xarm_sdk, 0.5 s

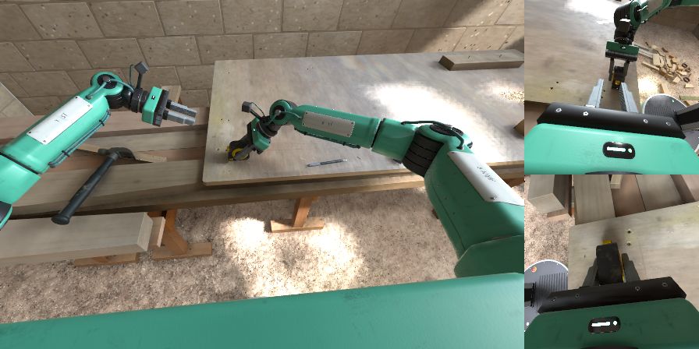R 650 31 28, -1 71 -70, 100 1 0, 38. L 680 160 156, 0 -89 -45, -100 0 0, 31. Camera 131 -6 554, 62 -5 -79, -9 -100 0
right.set_servo_cartesian([650.0, 31.4, 28.0, -179.9, -45.5, 90.4])
right.set_gripper_position(292)
left.set_servo_cartesian([680.4, 159.6, 155.6, 179.7, -63.3, -89.9])
left.set_gripper_position(236)

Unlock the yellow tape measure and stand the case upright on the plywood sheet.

right.set_servo_cartesian([650.2, 23.2, 35.8, -179.8, -45.5, 90.3])
right.set_gripper_position(462)
left.set_servo_cartesian([680.3, 159.5, 155.7, 179.8, -63.2, -90.0])
